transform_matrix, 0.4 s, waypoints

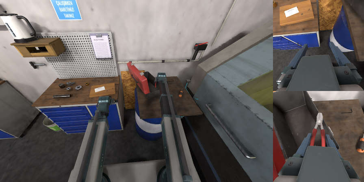R 877 -310 160, 61 -12 -78, -19 -98 0, 51. L 624 170 164, 64 0 -77, 0 -100 0, 80. Camera 45 -7 815, 73 -6 -68, -8 -100 0
right matrix: 0.768 -0.190 0.612 0.877 -0.150 -0.982 -0.116 -0.310 0.623 -0.002 -0.782 0.160; gripper: 0.051
left matrix: 0.768 -0.001 0.641 0.624 0.001 -1.000 -0.002 0.170 0.641 0.002 -0.768 0.164; gripper: 0.080

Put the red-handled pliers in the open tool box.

right matrix: 0.769 0.157 0.619 0.981 0.121 -0.988 0.101 -0.259 0.627 -0.003 -0.779 0.158; gripper: 0.040
left matrix: 0.766 -0.001 0.643 0.624 0.001 -1.000 -0.002 0.170 0.643 0.002 -0.766 0.162
